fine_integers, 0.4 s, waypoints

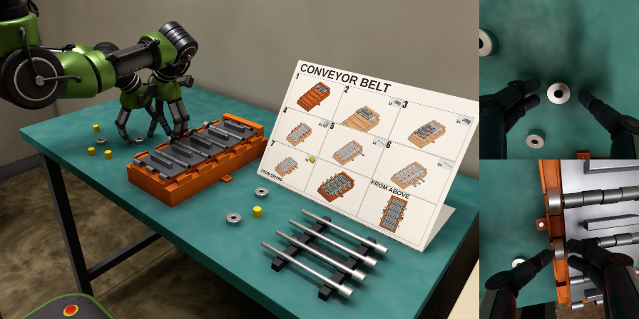R 426 -159 930, 0 -12 -99, -1 -99 12, 16, tips 0 -16 145, 12 18 146, -12 17 146. L 430 3 865, -5 2 -100, 96 -26 -6, 47, tips 0 33 146, 12 -31 146, -12 -32 147. Base. Camera -155 -908 1379, 65 58 -50, 66 -75 0
42555,-15910,93009,30204,-83,-62,1624,0,-1581,14470,1151,1769,14636,-1152,1738,14562,43013,346,86483,-24589,-18768,495,4695,0,3274,14552,1152,-3098,14614,-1151,-3165,14663,0,0,0

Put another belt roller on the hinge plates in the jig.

42554,-15882,94939,30203,-87,-86,2162,0,-1963,14570,1152,1848,14636,-1151,1827,14612,42950,302,85650,-24583,-18782,512,2507,0,2365,14555,1151,-2405,14667,-1151,-2322,14666,-9,6,1
